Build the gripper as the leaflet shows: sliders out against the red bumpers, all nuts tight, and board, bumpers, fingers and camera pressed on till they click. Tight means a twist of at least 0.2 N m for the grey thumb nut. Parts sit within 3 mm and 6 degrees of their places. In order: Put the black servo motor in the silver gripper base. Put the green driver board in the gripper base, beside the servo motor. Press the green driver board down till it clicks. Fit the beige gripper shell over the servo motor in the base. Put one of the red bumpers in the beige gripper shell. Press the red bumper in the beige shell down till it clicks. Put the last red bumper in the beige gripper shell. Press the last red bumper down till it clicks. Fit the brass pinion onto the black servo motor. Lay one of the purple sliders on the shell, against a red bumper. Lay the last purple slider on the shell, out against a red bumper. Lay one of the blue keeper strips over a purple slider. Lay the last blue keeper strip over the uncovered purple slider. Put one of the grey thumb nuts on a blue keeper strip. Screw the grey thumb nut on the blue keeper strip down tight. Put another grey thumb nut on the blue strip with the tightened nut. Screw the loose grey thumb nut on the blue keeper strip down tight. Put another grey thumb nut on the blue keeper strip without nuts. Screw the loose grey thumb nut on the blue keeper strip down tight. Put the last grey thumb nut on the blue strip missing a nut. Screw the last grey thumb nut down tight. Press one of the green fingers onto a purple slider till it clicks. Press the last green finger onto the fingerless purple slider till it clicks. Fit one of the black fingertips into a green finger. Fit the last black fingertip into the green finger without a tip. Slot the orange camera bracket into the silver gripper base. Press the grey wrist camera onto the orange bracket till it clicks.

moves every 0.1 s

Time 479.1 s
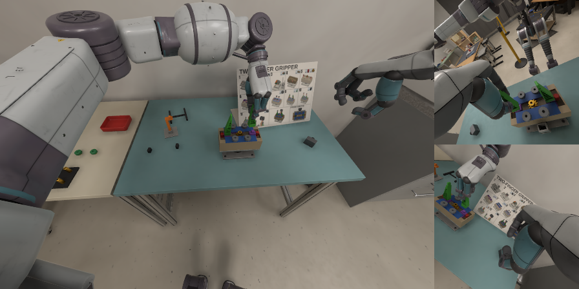C551 R595565337500600500473500596014t524534633i526582635m509554593e669531221 L535588361505600495475506597004t521459652i524426654m509444578e431528344 E511551

L510513492500509500500
L504508497
L501504499500502500500
hold
Lt503485496i502513496
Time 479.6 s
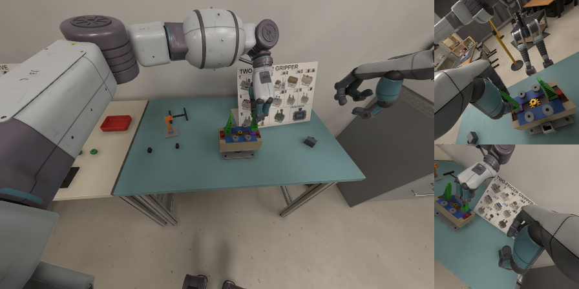C551 R595565338500600500473500596014t524534633i526582635m509554593e670531221 L537591360504600495482506598004t521459652i524426654m509444578e436530344 E511551

hold
L500501500
L500503500499500499500
L500505500
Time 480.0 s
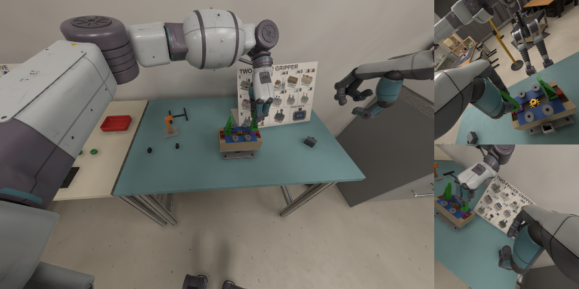C551 R595565338500600500473500596014t524534633i526582635m509554593e669531221 L537592360505600494482506598004t522459652i524426654m509444578e435531345 E511551

L499505500
L500504500
L500504500
L500504500
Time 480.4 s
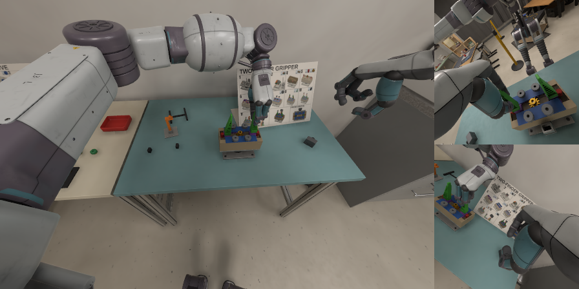C551 R595565337500600500473500596014t524534633i526582635m509554593e670531221 L537594360505600494482507598004t522459652i524426654m509444578e435532345 E511551

hold
hold
hold
L501503500
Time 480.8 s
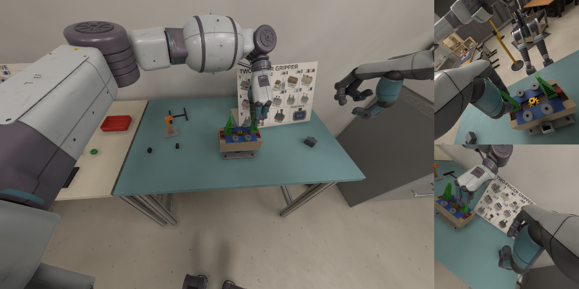C551 R595565338500600500473500596014t524534633i526582635m509554593e670531221 L537594360505600494482507598003t522459652i524426654m509444578e435533345 E511551

L501505499
L501508499
L500508500e500501500
hold
